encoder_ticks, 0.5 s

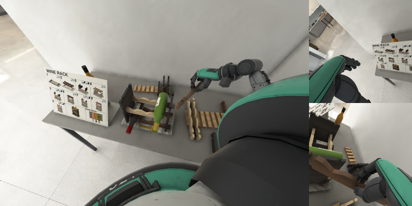R joints -28 35 45 130 68 -74 -19, 342 -403 274, 13 5 -99, 95 27 14, 7, tips 15 35 124, 24 57 126, 7 58 125, -10 43 56, -22 42 51. L joints 71 49 -16 97 57 -114 17, 484 355 567, 0 0 -100, -100 0 0, 96, tips 15 12 123, 21 -106 124, 4 -106 125, -13 -107 122, -28 -104 102. Torso joints 364. Base. Head -27 50. Camera 80 -35 656, 55 -29 -78, -45 -89 1
1726,2446,2558,3522,2821,1201,1832,7,15,35,124,24,57,126,7,58,125,-10,43,56,-22,42,51,2858,2608,1868,3151,2691,749,2243,96,15,12,123,21,-106,124,4,-106,125,-13,-107,122,-28,-104,102,364,0,0,2048,1742,2617

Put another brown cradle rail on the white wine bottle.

1877,2600,2383,3642,2564,1081,2357,0,18,47,120,23,50,124,6,54,123,-11,44,55,-22,42,51,2857,2608,1869,3151,2692,749,2243,96,15,12,123,21,-106,124,4,-106,125,-13,-107,122,-28,-104,102,364,0,0,2048,1743,2616
